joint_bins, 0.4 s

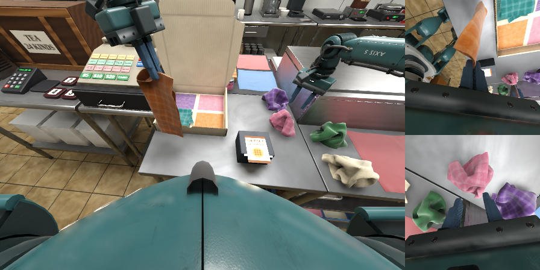R joints 106 47 -121 65 -72 77 -117, 560 -401 134, 0 0 -100, 77 63 0, 40. L joints 129 34 -111 93 -44 87 109, 427 115 329, -15 -22 -96, 84 -55 0, 3. Torso joints 435. Base. Head 0 52. Camera 104 0 496, 62 0 -79, 0 -100 0

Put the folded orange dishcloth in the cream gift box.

128 128 128 128 128 128 128 93 130 128 128 128 128 127 134 0 128 128 128 128 128 128
